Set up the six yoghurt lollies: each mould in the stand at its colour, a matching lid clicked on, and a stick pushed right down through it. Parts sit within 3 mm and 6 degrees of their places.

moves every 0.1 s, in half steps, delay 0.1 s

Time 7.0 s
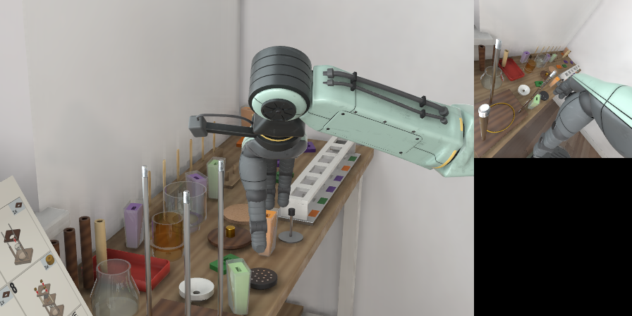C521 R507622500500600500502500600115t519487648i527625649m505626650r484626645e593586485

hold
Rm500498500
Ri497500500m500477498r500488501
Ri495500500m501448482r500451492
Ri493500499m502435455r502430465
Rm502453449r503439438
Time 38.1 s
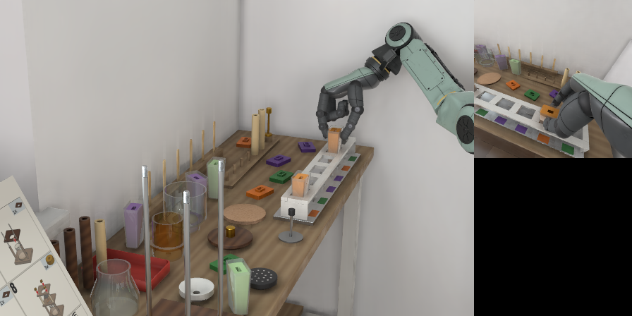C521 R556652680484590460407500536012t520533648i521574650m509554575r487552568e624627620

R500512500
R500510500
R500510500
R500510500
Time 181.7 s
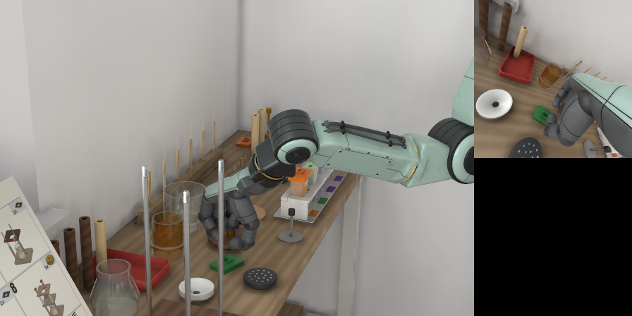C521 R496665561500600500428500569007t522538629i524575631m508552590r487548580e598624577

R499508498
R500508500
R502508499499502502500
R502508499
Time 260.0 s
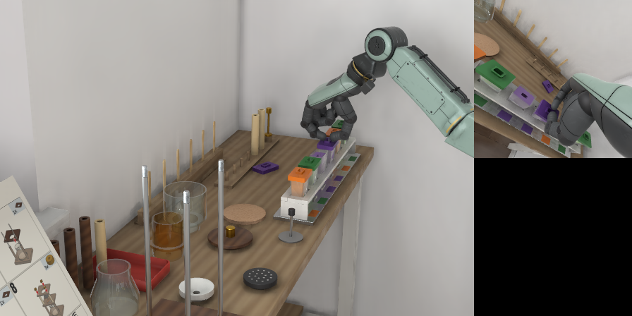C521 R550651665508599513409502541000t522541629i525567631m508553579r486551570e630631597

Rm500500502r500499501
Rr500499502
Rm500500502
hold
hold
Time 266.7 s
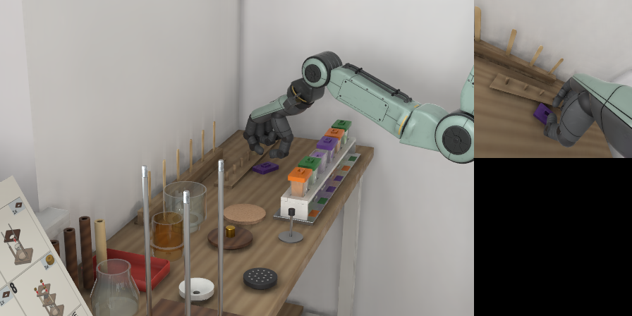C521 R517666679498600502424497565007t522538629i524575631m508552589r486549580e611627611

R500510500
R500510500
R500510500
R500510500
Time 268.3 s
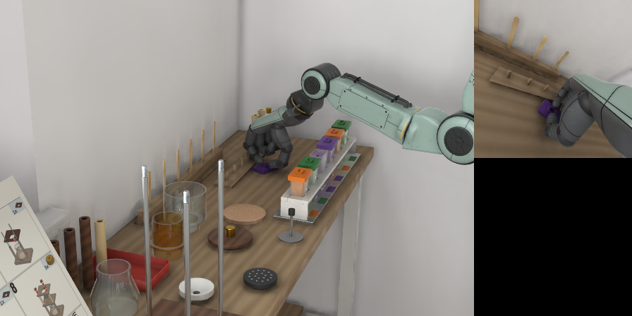C521 R517672679498600502424497565007t522538629i524575630m508552589r486549580e612628610

hold
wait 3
R502502499
hold
hold
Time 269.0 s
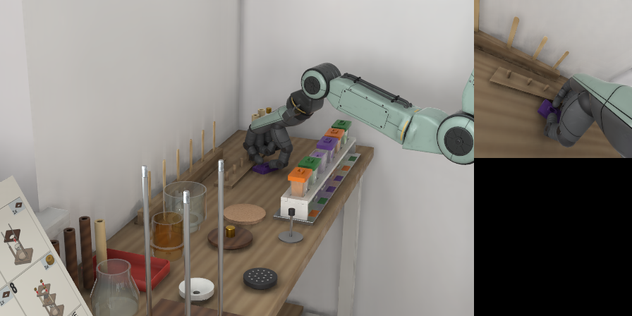C521 R517672679498600502424497565007t522538629i524575630m508552589r486549580e612628610

R500502500
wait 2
Rt500502500i500497500
Rt500504500i500495500
hold
Rt500503500i500495500
Rt500503500i500495500
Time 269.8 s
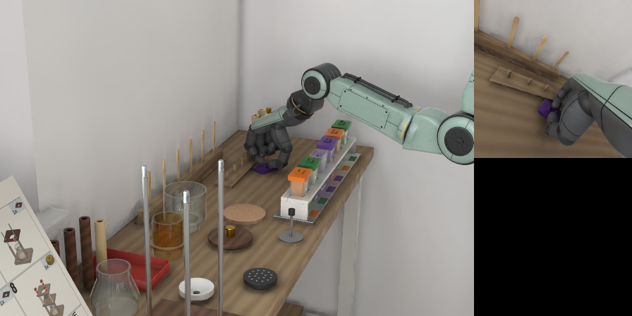C521 R517672679498600502424497565002t522541629i524571630m508552589r486549580e612628610

Rt500499500i500499500
R500504500t500501498i500498498m500500498r500500498
Rt501502498m500500496r500500496
Rt501504499i501497499
Rm500500496r500500496
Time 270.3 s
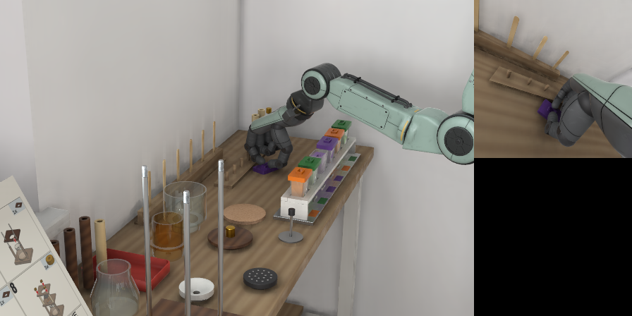C521 R517673679498600502424497565001t522541628i524570630m508553587r486549578e612628610

Rm500500496r500500497
Rm500500496r500500497
R500502500m500500496r500501497
R500500500
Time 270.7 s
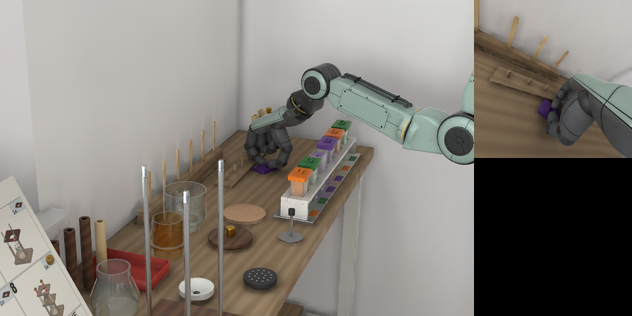C521 R517673679498600502424497565001t522541629i525570630m508553582r486549574e612628610

R500496500m500500497r500501497
R500492500
R500488500
R500482500t500504498i500496498m500501499r500501499
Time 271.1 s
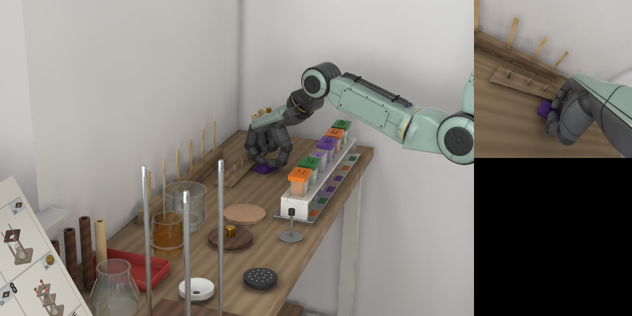C521 R517672679498600502424497565000t523542629i525569630m508553579r486550570e612628610

R500478500
R502470499
R501462498
R501452498
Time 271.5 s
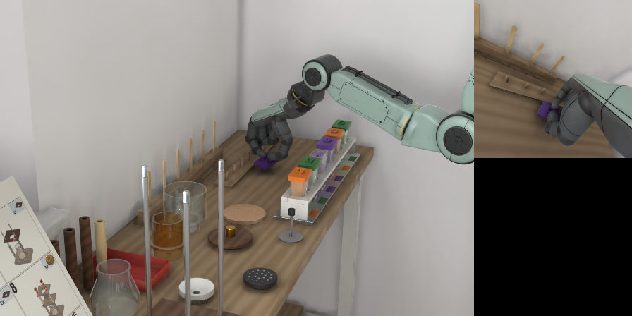C521 R517667679498600502424497565000t522542629i524569630m508554578r486551569e611628610

R503442495
R504438493
R504438493
R504442493
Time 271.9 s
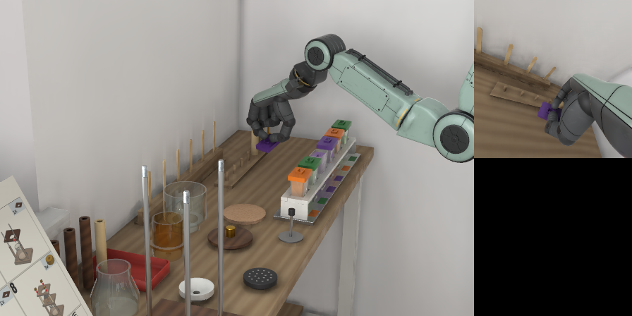C521 R518653677497600502424497565000t522542629i524569630m508554578r486551569e609627612

R507450490
R510462485
R513470482499498498500
R518478476499494498500
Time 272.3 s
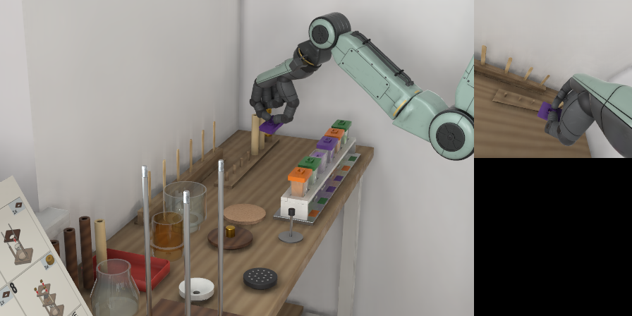C521 R520642674497600502424497565000t522542629i524569630m508554578r486551569e608627612

R525486470498488501500
R534492465496486501500
R539496462496486499500
R544500456496486499500
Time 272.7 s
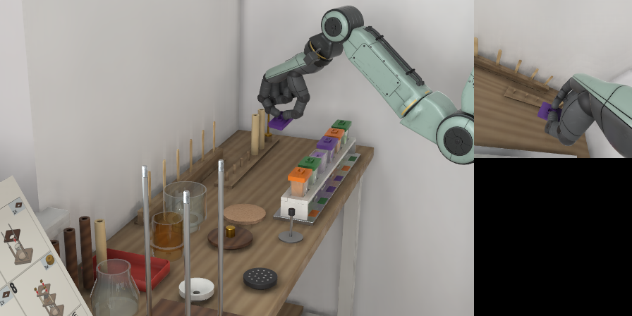C521 R526640668497600501420497559000t522542629i524569630m508554578r486551569e612628609

R543502454496486499500
R541502455496486499500
R538502458496486499500
R533504463498486499500
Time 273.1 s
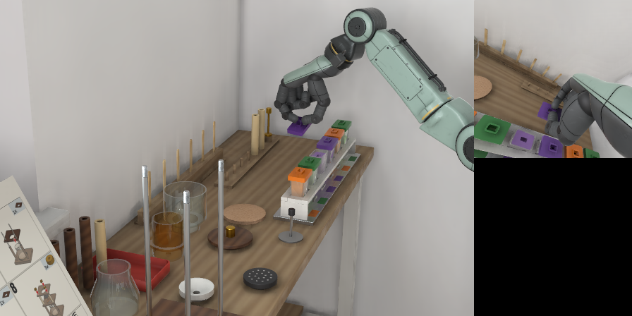C521 R536640657497600498413498549000t522542629i524569630m508554578r486551569e623631602

R526506474498488499500
R519508480496490501500
R516510483
R514516483498498499500
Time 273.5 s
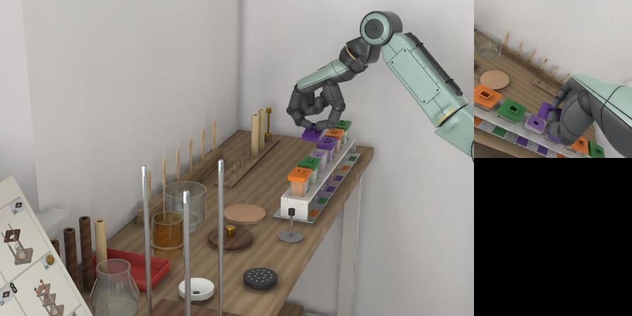C521 R542641651497600496409499542000t522542629i524569630m508554578r486551569e628631598

R513522486
R508524491
R503520495
R501514498
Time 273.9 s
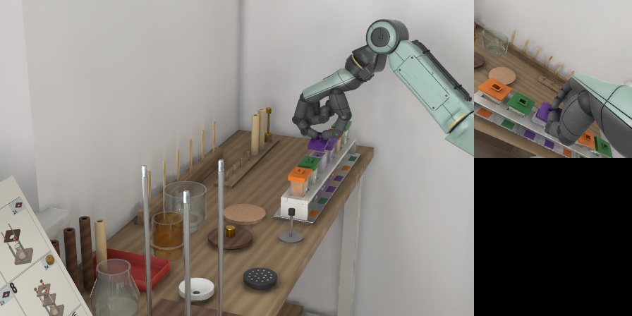C521 R544646649498600496409500541000t522542629i524569630m508554578r486551569e631632595

hold
hold
hold
R501500502497500503500
R499502502493500504500
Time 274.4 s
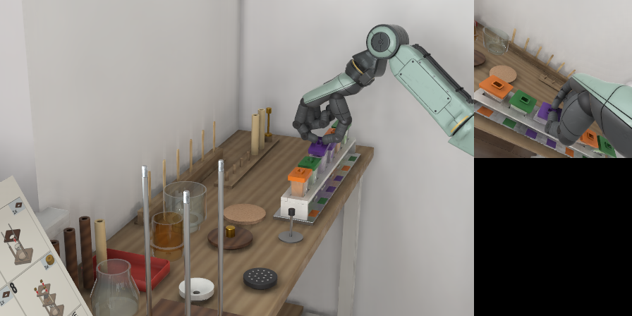C521 R544647648497600495409500541000t522542629i524569630m508554578r486551569e632632594

R499502502489500505500
R501502504485500506500
R501504504483500507500
R501502504483500507500
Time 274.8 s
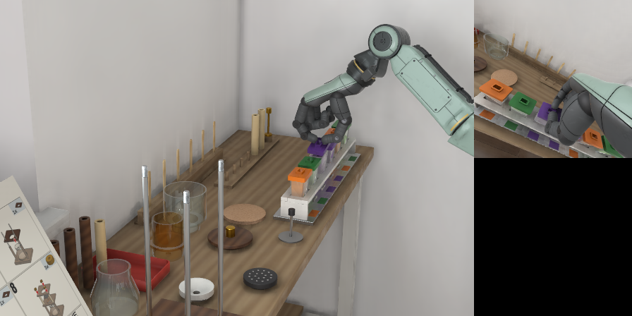C521 R544647649494599487409500541000t522542629i524569630m508554578r486551569e631632595

R501502504483500507500
R501504504485500506500
R501502502489500505500
R501500502490500503500
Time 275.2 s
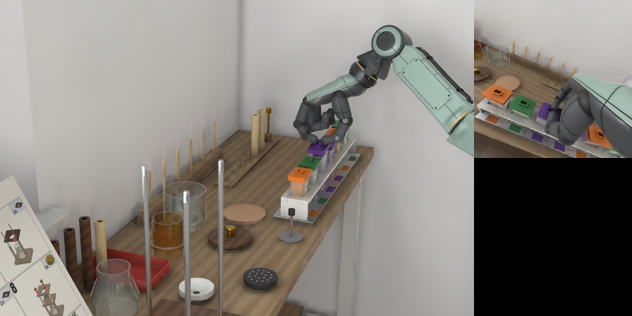C521 R544648649488596474409500541000t522542629i524569630m508554578r486551569e630631597

hold
hold
hold
R502502499
R501506498
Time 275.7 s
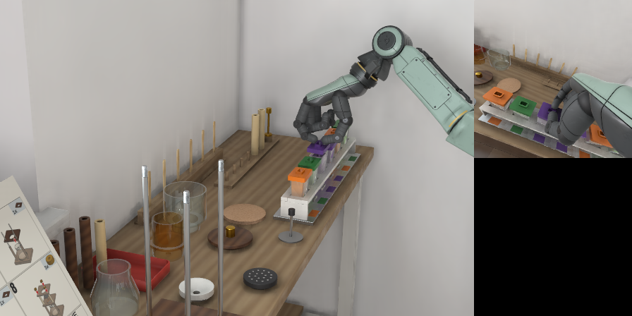C521 R544648649488595471409501541000t522542629i524569630m508554578r486551569e630631598

R499508498499500498500
R500506500
R500504500
R500506500
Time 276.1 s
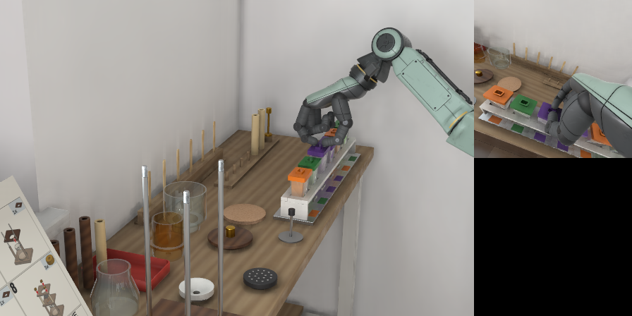C521 R544649649488595471409502541000t522542629i524569630m508554578r486551569e630631598

R500508500
R500506500
R500506500
R500506500
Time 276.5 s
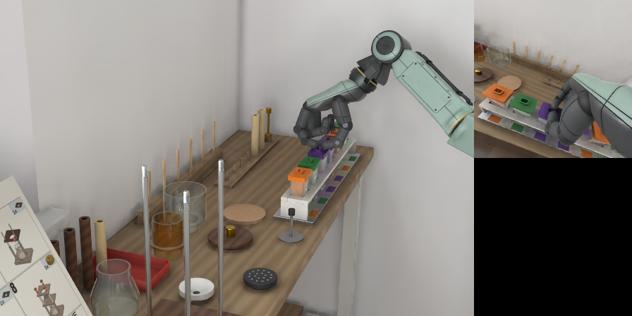C521 R544651649488595471409502541000t522542629i524569630m508554578r486551569e630631597

R500508500
R500500500
hold
hold
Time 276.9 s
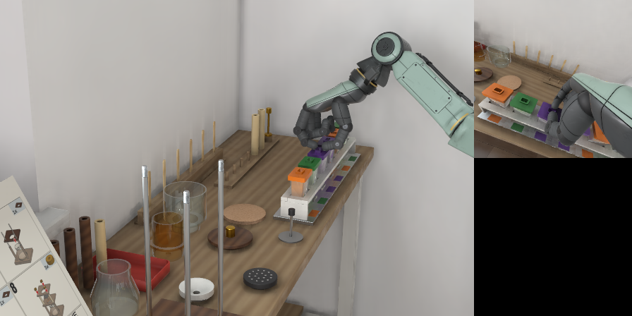C521 R544651649488595471409502541000t522542629i524569630m508554578r486551569e631631597

R500498500
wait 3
R500500500
R500504500
R502506499
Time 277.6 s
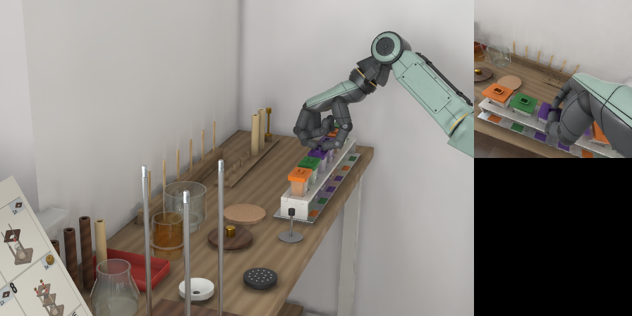C521 R544651649488595471409502541000t522542629i524569630m508554578r486551569e631631597

R502508499
hold
Rt502504499i500497500
hold
hold
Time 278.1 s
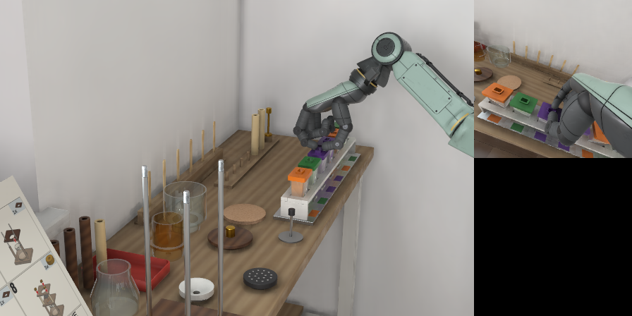C521 R544651649488595471409501541001t522542628i524569630m508554578r486551569e631631597

hold
hold
R500500500
hold
R500500500
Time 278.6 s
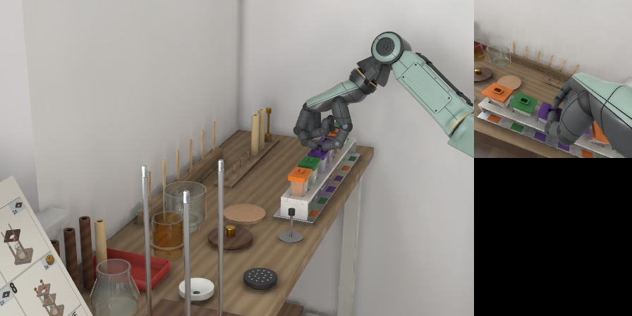C521 R544651649488595471409501541000t523542629i524569631m508554578r486551569e630631597

R502498499
R502496499
hold
Rt501505497i501496498
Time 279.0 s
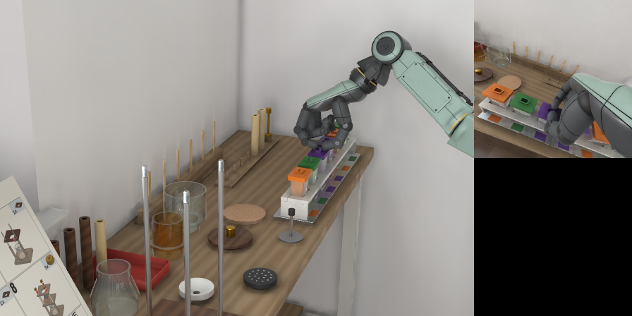C521 R544651649488595471409502541000t523542629i524569631m508554578r486551569e630631597

hold
hold
hold
hold
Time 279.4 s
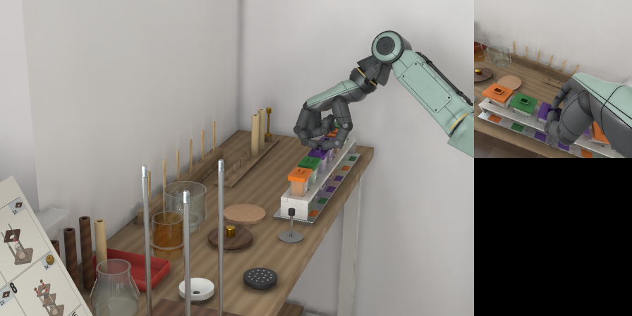C521 R544651649488595471409502541000t523542629i525569631m508554578r486551569e630631597

hold
R500500500
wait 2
R500500500t500502499i500498499
R500502500t500500501i500499500
Rt500499500i500501500
Rt500499500
Rt500498499i500502500
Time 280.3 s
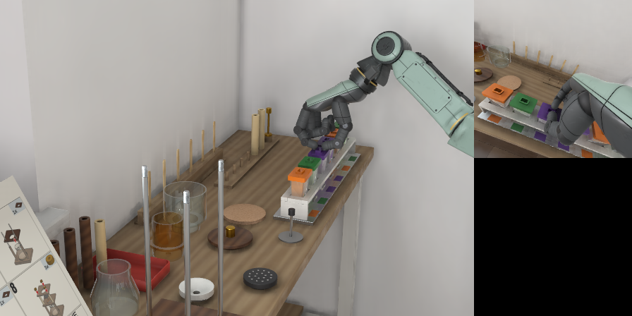C521 R544651649488595471409501541001t523541629i525569631m508554578r486551569e630631597

Ri500502500
Rt500496500i499506500m500499503r500499503
Rm500499506r500498506
Rt499498500m500499508r500499507
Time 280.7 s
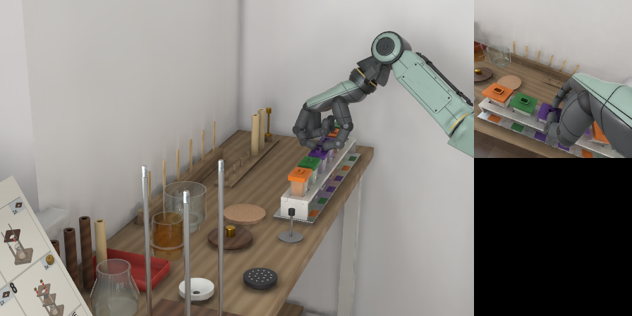C521 R544651649488595471409502541006t523539629i524573631m508553579r486550571e631631597

R500498500i500501499m500500507r500499506
R500490500m500500506r500499504
R500480500r500499503
R498474501
